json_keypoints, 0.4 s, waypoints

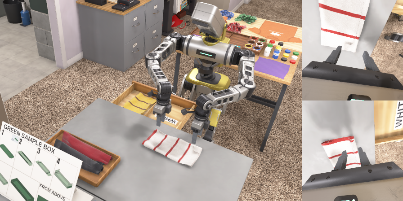R 589 -62 906, 5 -1 -100, -100 6 -5, 35. L 604 143 902, 6 -1 -100, -100 6 -6, 66. Base. Camera 1743 387 1952, -74 -33 -59, -44 90 5
{"right": {"points": [583.4, -61.5, 1025.4, 616.5, -63.8, 906.8, 561.6, -60.7, 904.2]}, "left": {"points": [597.4, 144.2, 1021.4, 561.4, 146.0, 899.1, 647.2, 140.6, 904.0]}, "base": [0.0, 0.0, 0.000]}

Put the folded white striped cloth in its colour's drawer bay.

{"left": {"points": [611.0, 150.7, 979.8, 573.2, 153.9, 856.9, 665.0, 147.3, 863.1]}, "base": [0.1, 0.0, 0.000]}
